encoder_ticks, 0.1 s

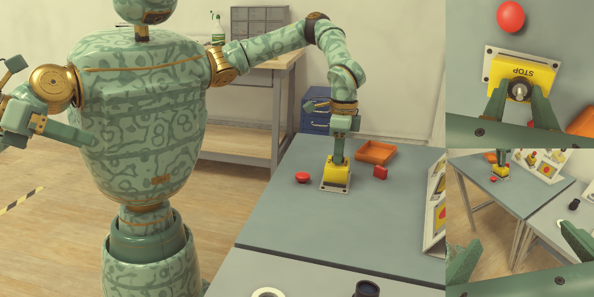R joints 45 58 6 115 -96 105 -86, 452 -266 1099, 24 85 -47, 94 -7 35, 110. L joints -34 121 36 107 -97 83 -133, 485 365 923, 0 0 -100, -59 81 0, 31. Torso joints 236. Base. Camera 1137 -410 1345, -78 50 -38, 54 84 -2
2555,2704,2115,3351,959,3241,1064,110,1661,3430,2459,3261,943,2998,536,31,236,0,0,2048

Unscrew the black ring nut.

2553,2704,2115,3351,959,3240,1064,110,1649,3420,2480,3262,926,3014,823,19,236,0,0,2048
